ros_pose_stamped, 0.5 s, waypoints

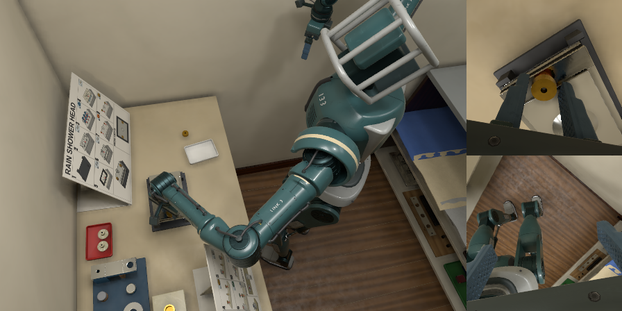R 249 -251 347, 0 0 -100, 0 -100 0, 110. L 423 451 83, 1 0 -100, 100 -8 1, 33. Base. Camera 90 779 1195, 19 -48 -85, -89 -46 6
right_pose: {position: {x: 0.2492, y: -0.2510, z: 0.3473}, orientation: {x: 1.000, y: 0.000, z: 0.000, w: 0.000}}
right_gripper: {position: 0.1100}
left_pose: {position: {x: 0.4233, y: 0.4515, z: 0.0826}, orientation: {x: 0.735, y: 0.678, z: 0.003, w: 0.003}}
left_gripper: {position: 0.0334}
base: {forward: 0.0000, left: 0.0000, turn_left: 0.000}

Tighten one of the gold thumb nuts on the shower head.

right_pose: {position: {x: 0.2492, y: -0.2509, z: 0.3474}, orientation: {x: 1.000, y: 0.000, z: 0.000, w: 0.000}}
left_pose: {position: {x: 0.4231, y: 0.4514, z: 0.0826}, orientation: {x: 0.341, y: 0.940, z: 0.000, w: 0.004}}
base: {forward: -0.0001, left: 0.0000, turn_left: 0.000}
